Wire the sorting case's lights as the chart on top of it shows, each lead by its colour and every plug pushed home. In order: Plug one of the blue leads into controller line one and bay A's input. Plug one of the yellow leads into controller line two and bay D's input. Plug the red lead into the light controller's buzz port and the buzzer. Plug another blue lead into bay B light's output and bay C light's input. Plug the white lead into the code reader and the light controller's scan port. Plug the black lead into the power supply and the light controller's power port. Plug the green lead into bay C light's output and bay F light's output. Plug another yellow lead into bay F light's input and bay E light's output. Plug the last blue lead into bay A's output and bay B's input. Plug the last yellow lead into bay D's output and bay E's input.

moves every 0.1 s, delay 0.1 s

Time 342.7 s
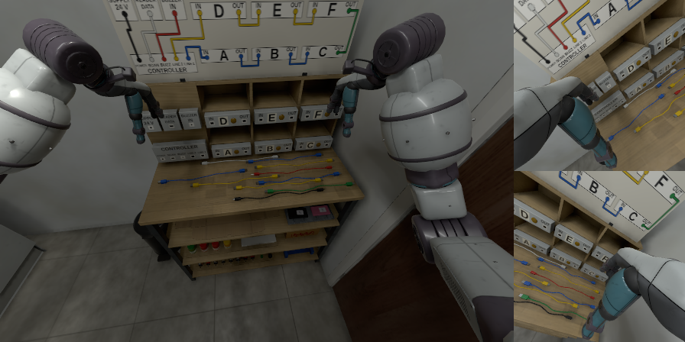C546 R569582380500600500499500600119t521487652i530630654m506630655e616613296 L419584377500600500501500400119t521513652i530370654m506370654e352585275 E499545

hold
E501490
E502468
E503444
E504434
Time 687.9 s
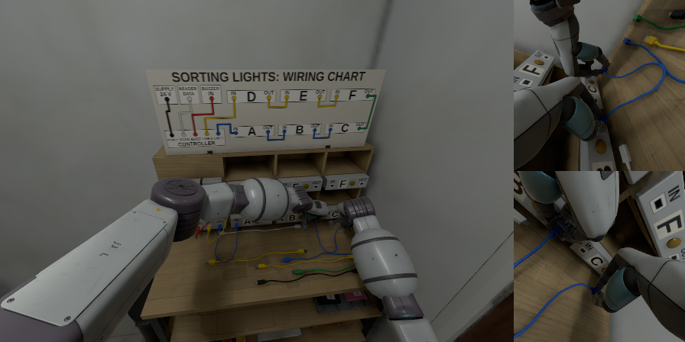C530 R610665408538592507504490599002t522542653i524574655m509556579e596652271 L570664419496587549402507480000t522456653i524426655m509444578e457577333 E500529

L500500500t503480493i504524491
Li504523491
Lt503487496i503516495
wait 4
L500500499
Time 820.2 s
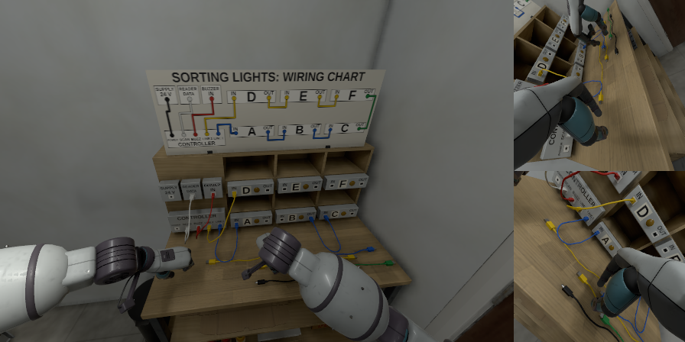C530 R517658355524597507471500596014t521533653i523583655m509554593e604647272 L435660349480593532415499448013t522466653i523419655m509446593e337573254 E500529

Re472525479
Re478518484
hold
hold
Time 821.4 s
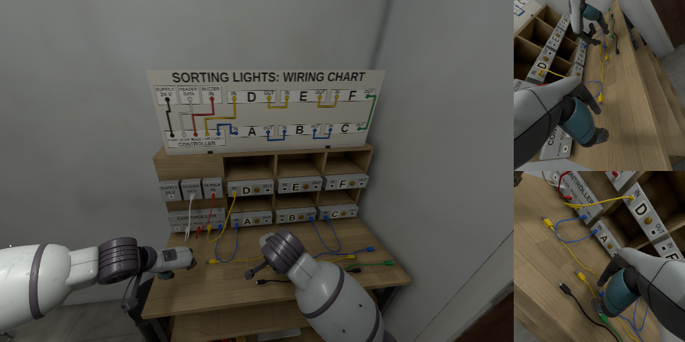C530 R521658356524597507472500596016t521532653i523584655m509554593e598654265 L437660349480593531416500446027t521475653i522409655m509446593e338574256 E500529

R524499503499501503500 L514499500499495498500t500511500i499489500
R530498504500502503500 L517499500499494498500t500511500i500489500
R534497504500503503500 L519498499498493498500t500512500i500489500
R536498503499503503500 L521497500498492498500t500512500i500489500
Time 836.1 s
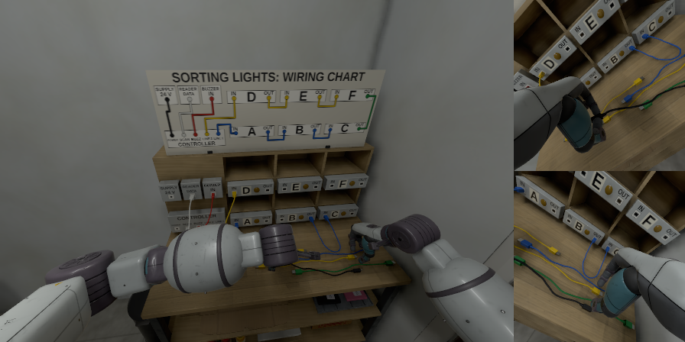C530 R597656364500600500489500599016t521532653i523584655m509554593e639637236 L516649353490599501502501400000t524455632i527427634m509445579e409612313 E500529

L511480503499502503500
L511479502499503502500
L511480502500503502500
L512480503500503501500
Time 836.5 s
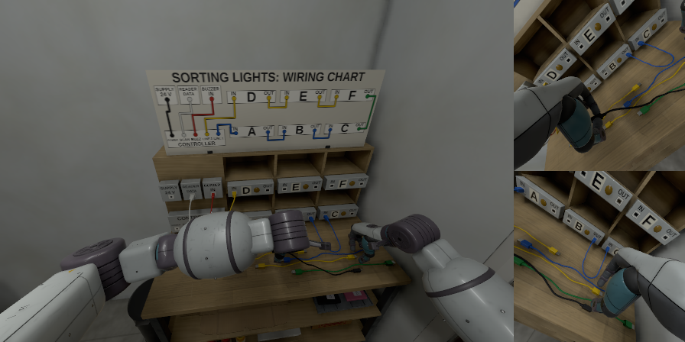C530 R597656364500600500489500599016t521532653i523584655m509554593e639637236 L520640353487599500499500400000t524455632i527427634m509445579e414607318 E500529

L514481503500503501500
L514481504500502501500e514487511
L514482503500502501500
L514482504500503501500
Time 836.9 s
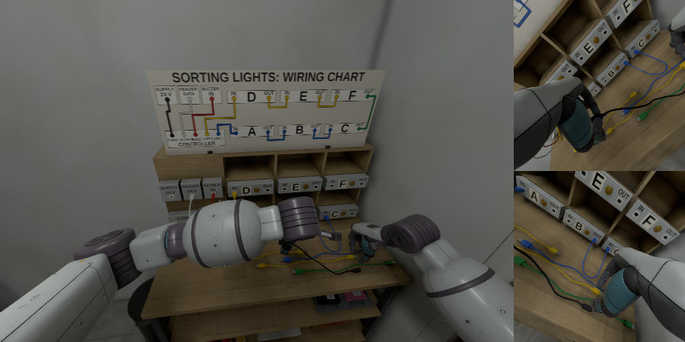C530 R597656364500600500489500599016t521532653i523584655m509554593e639637236 L526632355485599501495500400000t524455632i527427634m509445579e420602322 E500529

L514482503500503501500
L514481503500503501500e513478512
L515481503500503501500e510468515
L516482504500503500500e510464515
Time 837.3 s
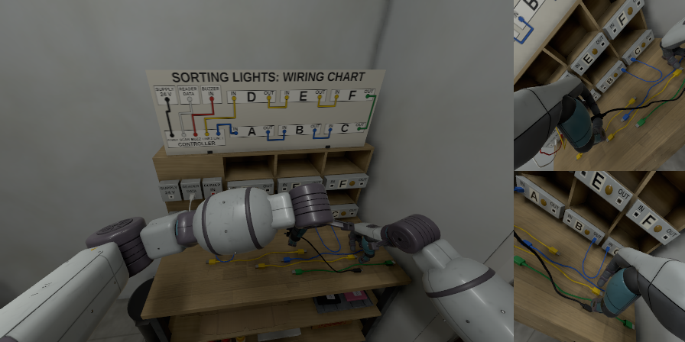C530 R597656364500600500489500599016t521532653i523584655m509554593e639637236 L532624356483599502490500400000t524455632i527427634m509445579e426593327 E500529

L516484503500502500500e509465513
L516484503500502500500e510465511
L516484503500502499500t502496498i501505498e510467509
L515485503500503499500
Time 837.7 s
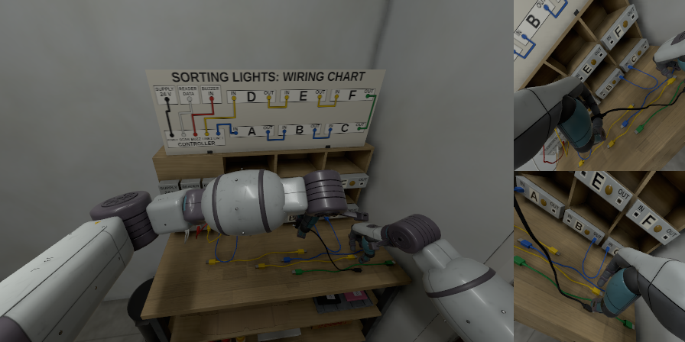C530 R597656364500600500489500599016t521532653i523584655m509554593e639637236 L537618357482598503488500401000t524455632i527427634m509445579e429582331 E500529

L513487503e509478506
L512489503500502500500e508476505
L509491502e506479504
L506494501
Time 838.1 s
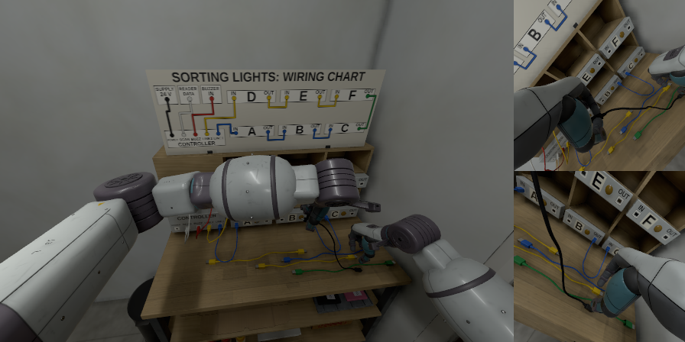C530 R597656364500600500489500599016t521532653i523584655m509554593e639637236 L544612359483598503484501401000t525455632i527427634m509445579e434569334 E500529

L503497500
L501497500500501499500
hold
hold
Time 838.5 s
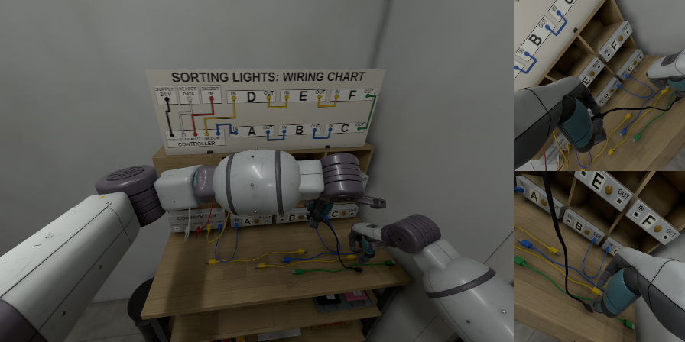C530 R597656364500600500489500599016t521532653i523584655m509554593e639637236 L545610359483599503483500401000t525455632i527427634m509445579e434568334 E500529

hold
hold
hold
hold
hold
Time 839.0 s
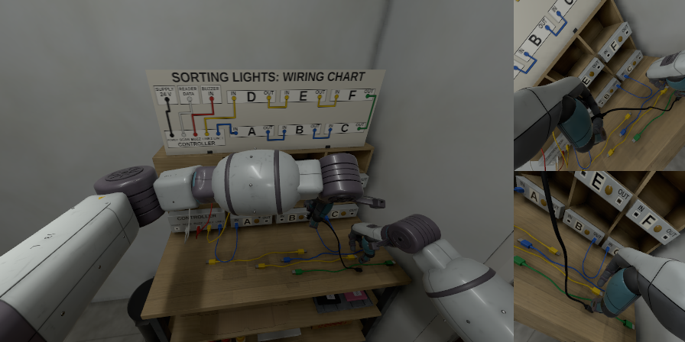C530 R597656364500600500489500599016t521532653i523584655m509554593e639637236 L545610359483599503483500401000t525455632i527427634m509445579e434569334 E500529

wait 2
R502501499500500501500 L502498500
R504503498500500503500 L504495501500501500500
R507505498499500505500 L506491501
R509506497499500507500 L507489500500502500500
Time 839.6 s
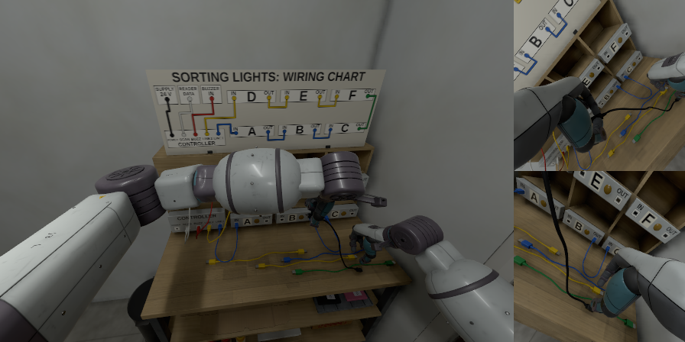C530 R598657363496600499489500599016t521532653i523584655m509554593e640637235 L547609359484599503482500402000t525455632i527427634m509445579e436568334 E500529

R511506497499500507500 L508488500500503500500
R511506497499500507500 L508488500500503500500e506489502
R510506497499500507500 L507487501500502500500e505484502
R509505498500500507500 L506487501500502500500e504481501
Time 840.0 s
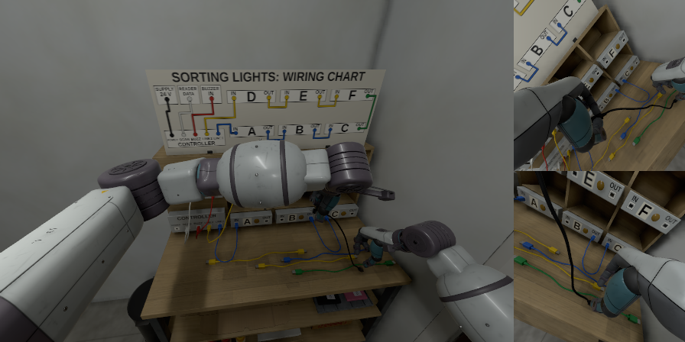C530 R602659361486599498489500599016t521532653i523584655m509554593e641637230 L550603359483599504479500402000t525455632i527427634m509445579e438563335 E500529

R507504498500500506500 L505490501e502481501
R506503498499500504500 L504493501500501500500e501484501
hold
L501498500
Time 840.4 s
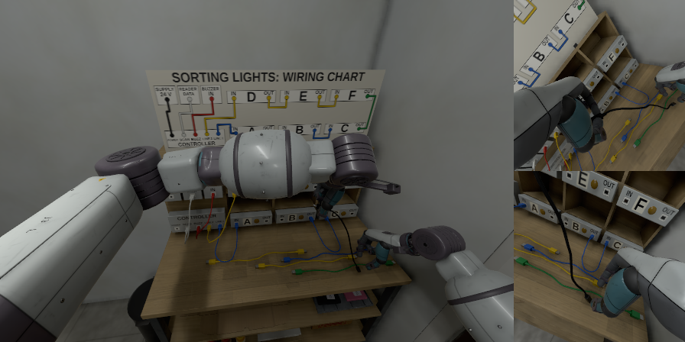C530 R604661361479598497488500599016t521532653i523584655m509554593e640637229 L551600360483598504477500403000t525455632i527427634m509445579e439557335 E500529

hold
hold
R500500500
hold
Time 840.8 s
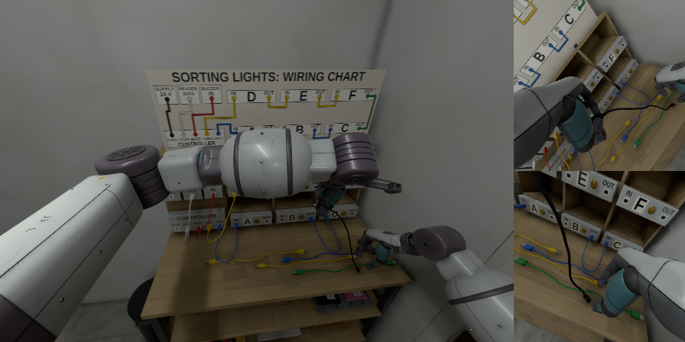C530 R604661361480598497488500599016t521532653i523584655m509554593e641637229 L551600359483598504477500403000t525455632i527427634m509445579e439557335 E500529

hold
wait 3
R499501500 L498500500
R497502500500500501500 L496500500
R494503500500500502500 L492500499
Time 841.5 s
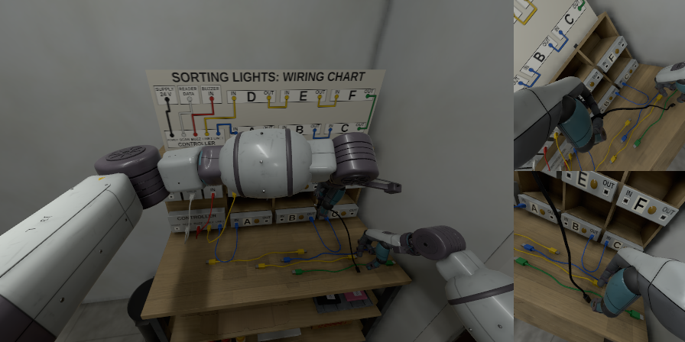C530 R603661361479598497488500599016t521532653i523584655m509554593e640637229 L551600359483598504477500403000t525455632i527427634m509445579e438557335 E500529

R492503500 L490499498
R491504499500500502500 L489499498
R491504499500501502500 L489500498
R491504499500501502500 L489500498e488498498
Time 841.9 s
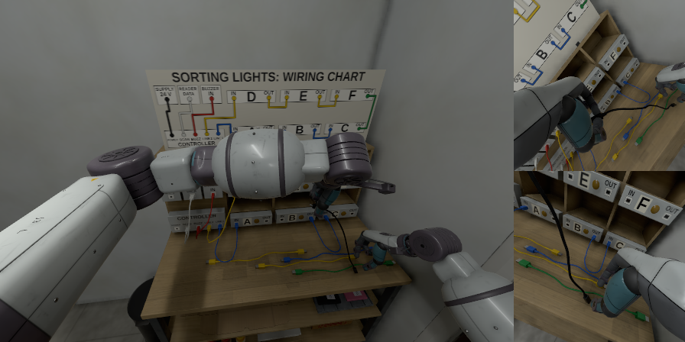C530 R600663361476597497489500599016t521532653i523584655m509554593e639639228 L547600359483599504477501403000t525455632i527427634m509445579e434558335 E500529

R491504499500500502500 L489499498
R491504499500500502500 L490499497
R491505499500500502500 L491501497
R493503500 L492500498
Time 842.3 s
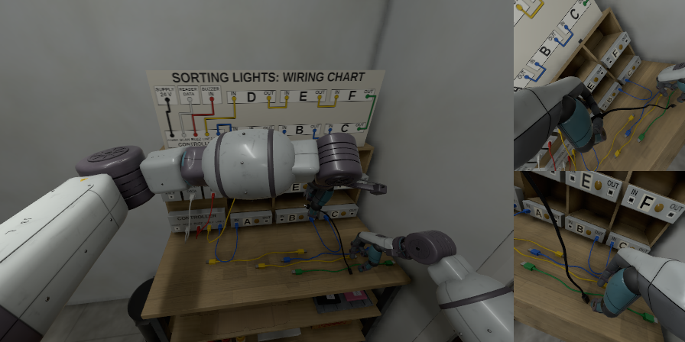C530 R596665361474596497489500599016t521532653i523584655m509554593e636641228 L542600358483599504477500403000t525455632i527427634m509445579e429557334 E500529

R495502500500500501500 L494499499
hold
hold
hold
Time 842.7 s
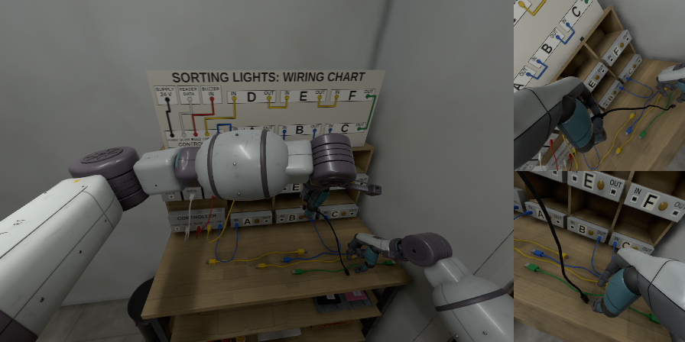C530 R594665360473596498489500599016t521532653i523584655m509554593e636642228 L540600357483599504477500403000t525455632i527427634m509445579e428557334 E500529

hold
hold
hold
hold
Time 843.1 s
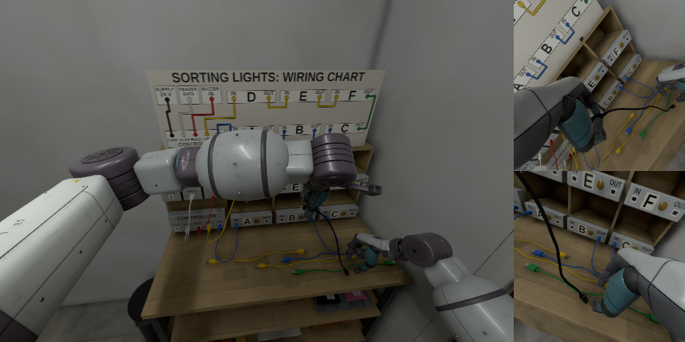C530 R594665361473596498489499599016t521532653i523584655m509554593e636642228 L540600357483598504477500403000t525455632i527427634m509445579e428557334 E500529

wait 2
R500500499500500501500t500501500i500498500
R500500498501501502500t500502500i500497500
R499501497502501503500t501507499i501493499m500500498
R499501496503502504500t500501500i500499500m500501500
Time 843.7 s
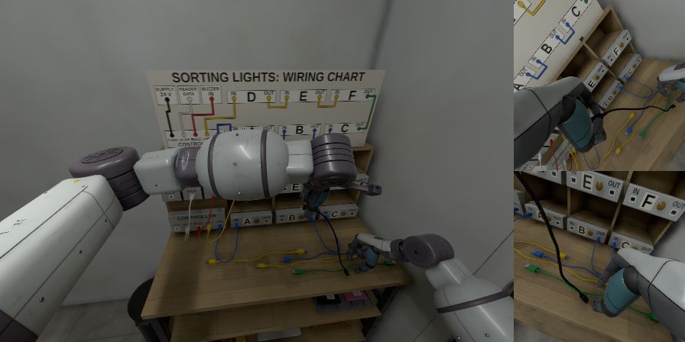C530 R594665360470595499490498599012t521535653i523580655m509554593e635642226 L540600357483599504477500403000t525455632i527427634m509445579e428557334 E500529

R500501495504503506500i500502500
R500502495505504507500m500500501
R499503494505504507500 L500500500t500496499
R499502494505504507500
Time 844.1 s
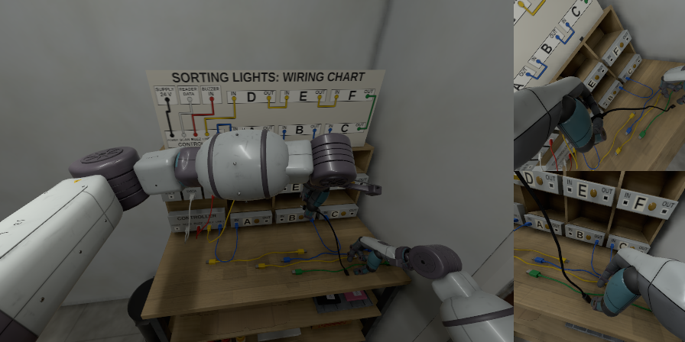C530 R594666358463593506495492600013t521534653i523582655m509555593e633645221 L540600357483599504477500403000t525455632i527427634m509445579e428557334 E500529

R499502494505504508500
R499502494505503508500
R499502495505503508500
R499503495505504507500
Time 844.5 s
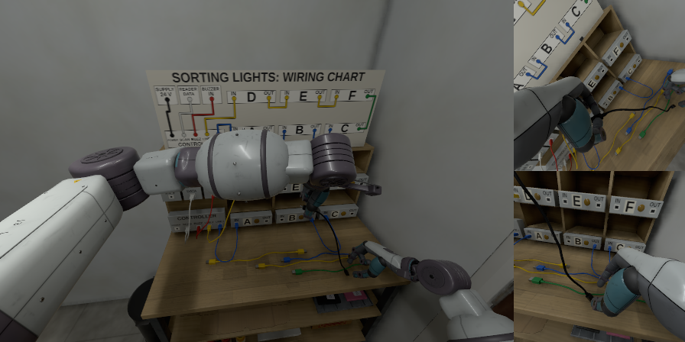C530 R593666356453587515501484599013t521534653i523582655m509554593e628649213 L540600357483599504477500403000t524455633i527427635m509445579e428557334 E500529

R499503494505504507500
R498503494505503507500
R497503496504503506500
R496505498502502504500
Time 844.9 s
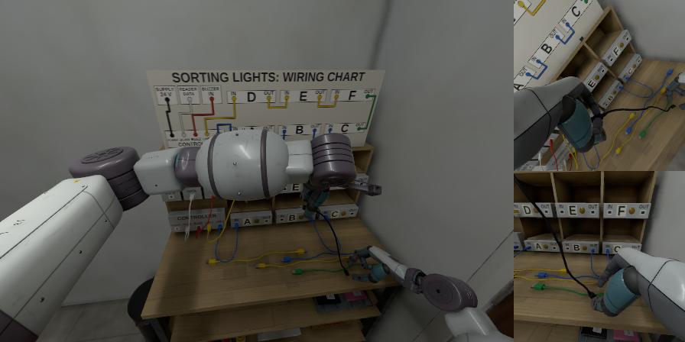C530 R592667354445580524509477597013t521534653i523582655m509554593e621654205 L540600358483599504477500403000t524455633i527427635m509445579e428557334 E500529

R496507501501501502500
R495508503
R495507503
R496506502
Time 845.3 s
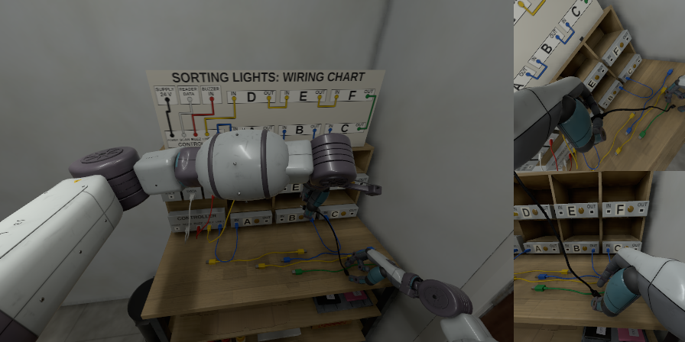C530 R590670355444579525511476597013t521534653i523582655m509554593e619655204 L540600357483598504477500403000t524455633i527427635m509445579e428557334 E500529

R497505501
hold
R499501500
hold
hold
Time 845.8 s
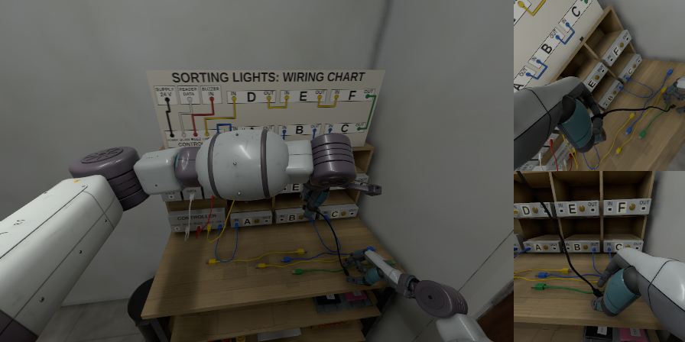C530 R589671355444579525510476597013t521534653i523582655m509554593e618656204 L540600357483598504477500403000t524455633i527427635m509445579e428557334 E500529

hold
R500501500
hold
R499501500
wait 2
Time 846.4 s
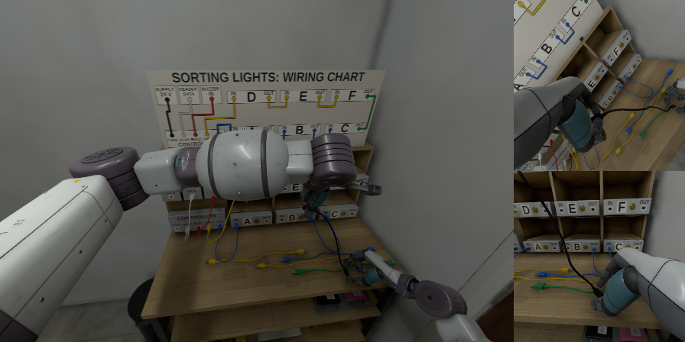C530 R588672355444579525510476597013t521534653i523582655m509554593e618656204 L540600357483598504477500403000t524455633i527427635m509445579e428557334 E500529

hold
Rt500504500i500497500
Rt500505500i500495500
Rt500505500
Rt500504500i501495500
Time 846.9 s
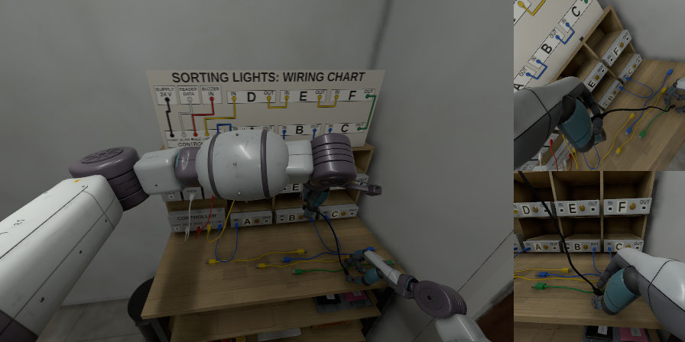C530 R588672355444579525510476597007t521539653i523578655m509554593e618656204 L540600357483598504477500403000t524455633i527427635m509445579e428557334 E500529

Rt500504500i501495500
Rt500504500i501495500
Rt500504500i500495500
Rt500504500i500495500
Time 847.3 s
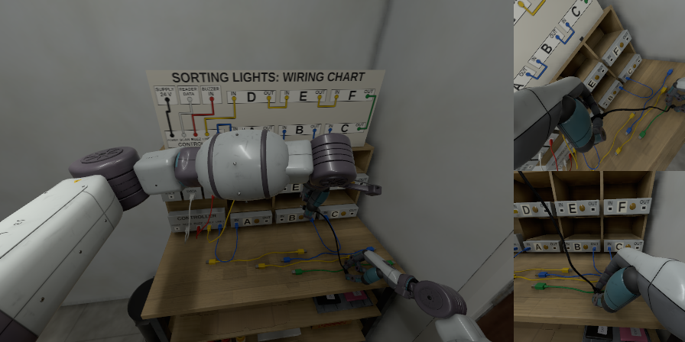C530 R588672355444579525510476597001t522543653i524573655m509554593e618656204 L540600357483598504477500403000t524455633i527427635m509445579e428557334 E500529

Rt500503499i500496499
Rt501510497i502490496m500500497
Rt502517494i503483493m500499496
Rt502518494i503483493m500499496
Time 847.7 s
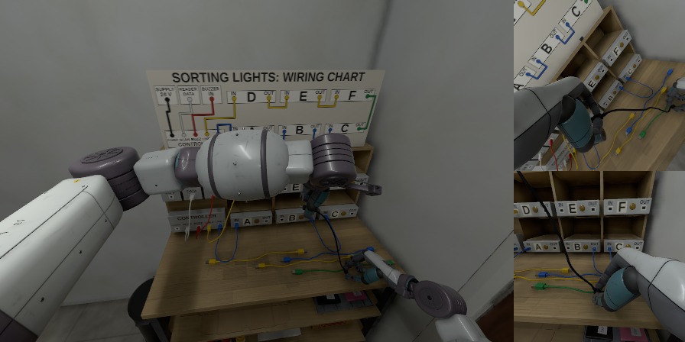C530 R588672355444579525510476597000t521544653i524571655m509554590e618656204 L540600357483598504477500403000t524455633i527427635m509445579e428557334 E500529

Rt502518494i503483494m500500496
Rm500500496
R500499500m500500496 L499501500
R500497501500500499500i503482493m500500496 L498502500500500499500
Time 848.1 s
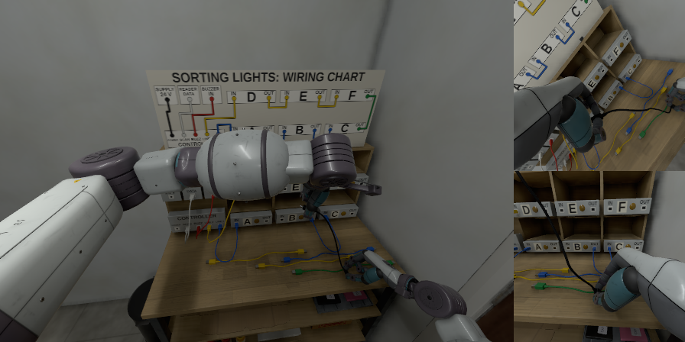C530 R588672355444579525510476597000t520544653i525571655m509554585e618656204 L540600357483598504477500403000t524455633i527427635m509445579e428557334 E500529

R499495501499500497500 L496503500
R498494502499499496500m500500496 L494503500499500499500
R498492502498499495500 L492505499499499498500
R498490501498498494500 L490506499
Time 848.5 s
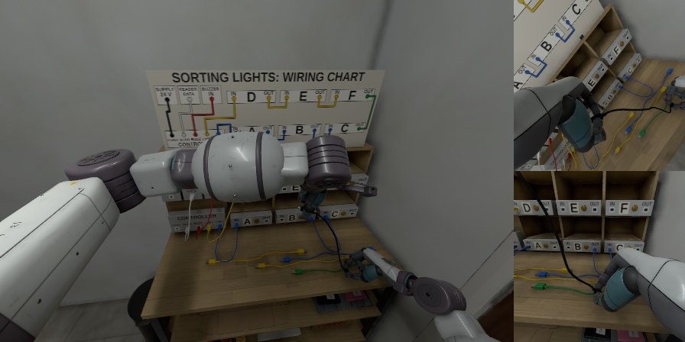C530 R588669356448582524509478597000t520544653i525570655m509554581e619655206 L538602357485599503478500403000t524455633i527427635m509445579e425559333 E500529

R497488501497498493500t504518494m500501498 L489507498500499498500
R497486502497498492500 L487508497499499497500e483505496
R497484502497498491500 L485510498499499496500
R495482502497498490500 L483511498499499496500
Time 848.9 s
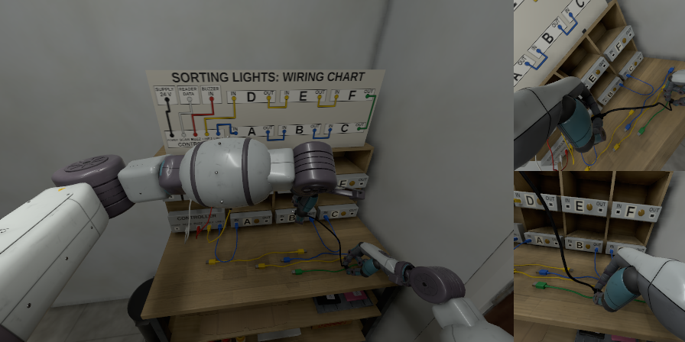C530 R587664356457588519503481598000t520544653i525570655m509555579e624652211 L533605356489599503479500402000t524455633i527428635m509445579e417562331 E500529

R491481503496497490500 L479511497499498496500
R488480503497496490500 L476511497499498496500
R485479503498495490500 L474513497499498496500
R483478503498495490500t505518494i502483494m500501500 L473514496499498496500e468511485
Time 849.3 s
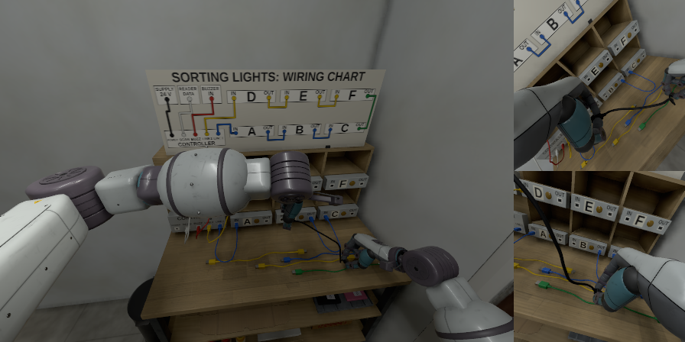C530 R583656357470594513496485599000t520545653i525570655m509555579e629648220 L524610355495600501481500402000t524455633i527428635m509445579e406568327 E500529

R482478504498495491500 L472514495499498496500
R482479503498495491500 L472514495499498496500
R482481502498495491500 L472514495499498496500
R482479503498495491500 L472513496500498495500e466509480
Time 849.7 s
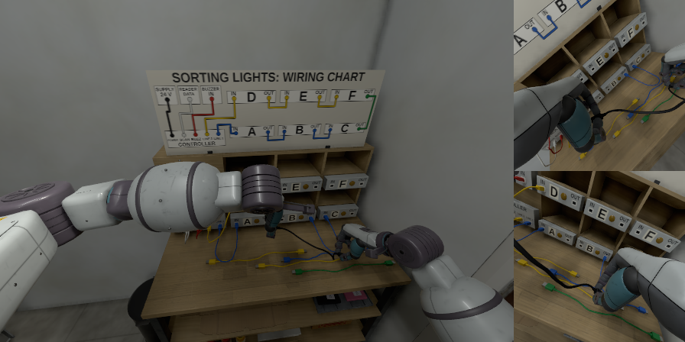C530 R576647358482598509487489598000t521545653i525571655m509556579e632644232 L512616353501600500484500401000t524455633i527428635m509445579e392573319 E500529

R482479503498495491500 L472513497499498495500
R482479502498495491500 L472515497499498496500
R482478502498496491500 L472514498499498496500
R482478502498496491500 L473514497499498495500
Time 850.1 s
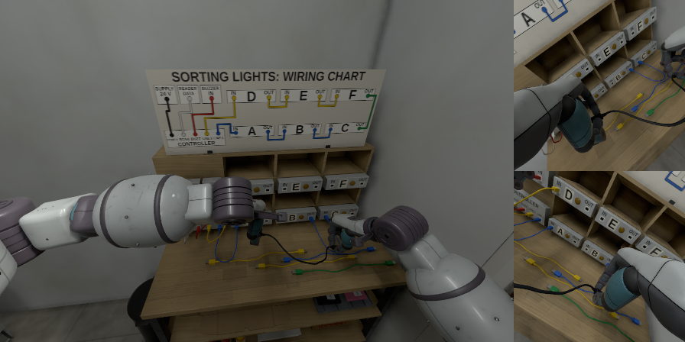C530 R569638359495600506479493598000t521545653i525571655m509556579e633640246 L501622351507600499487500401000t524455633i527428635m509445579e378576309 E500529

R481479503498495491500 L473514496499498495500e470505473
R480479503498495492500 L473514496500498496500
R478481503498495493500 L474515497500498496500
R476483502499495495500t506518494 L476518497499497495500
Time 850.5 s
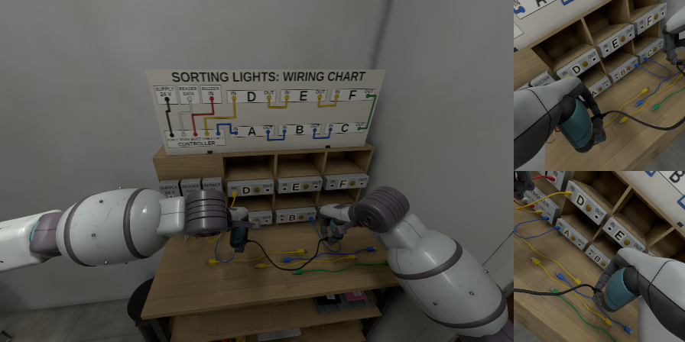C530 R561629360507600503472499596000t521545653i525571655m509556579e630635261 L490628350514599499490500400000t524455633i527428635m509445579e366579298 E500529

R475484501500495497500 L478519498500497495500
R474485500500495499500 L479520498500498495500
R474485501500495499500 L479521497500498495500e480503473
R474485502501495499500 L479520497500498495500
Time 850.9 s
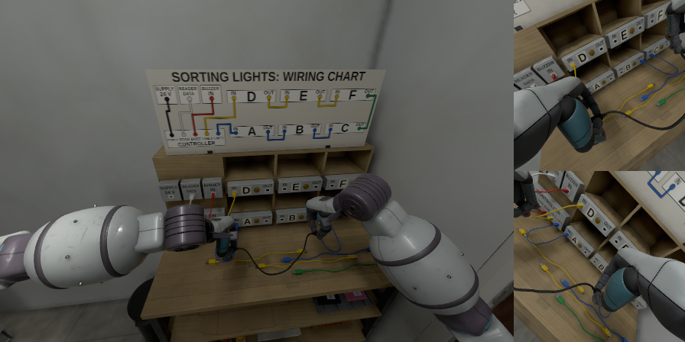C530 R551623361510599504465500594000t522544653i525571655m509556579e624634272 L481636349521598499494500400000t524455633i527428635m509445579e357582287 E500529

R474485503501495499500 L480519497500497495500
R474486502500495499500 L480519498500497495500
R474486502500495498500 L479520498500498495500
R473486501501495498500 L479520498500498496500
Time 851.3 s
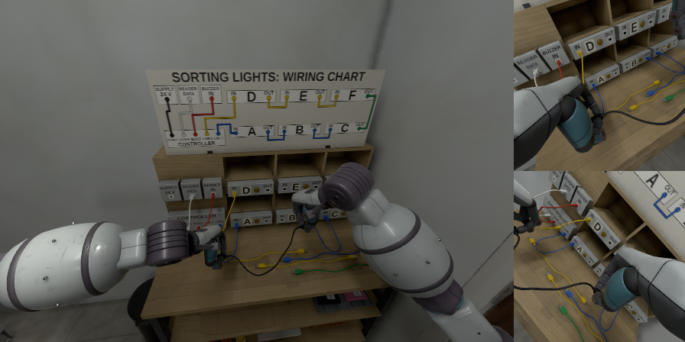C530 R540617362512599506458500591000t522544653i525571655m509556579e617632282 L472645348528596500497500400000t524455633i527428635m509445579e350583276 E500529

R472485500501495499500 L479520498500498496500
R472485499501495499500 L480520499500497495500
R473485500501495499500 L480520499500497495500t502495498
R473486500501495499500e485488522 L481520499500498495500
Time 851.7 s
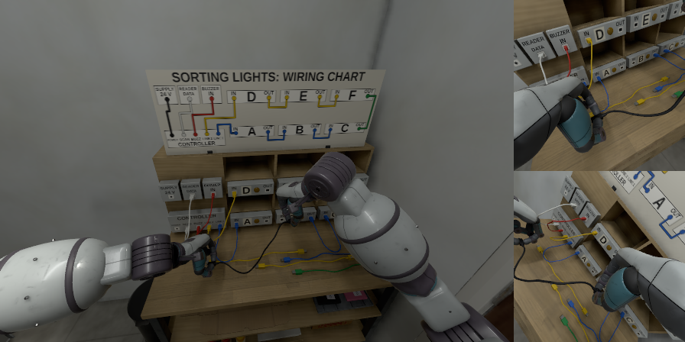C530 R529611362513599508452499588000t522544653i525571655m509556579e611630289 L465652348533594500500500400000t524455633i527428635m509445579e346584269 E500529

R474486499500495498500e493480522 L482520499500498495500
R474487499501495498500 L485523500500497495500
R473487498501495499500e488484520 L491524500501497495500
R473490498501495499500e494481520 L494527500500497495500e499508494
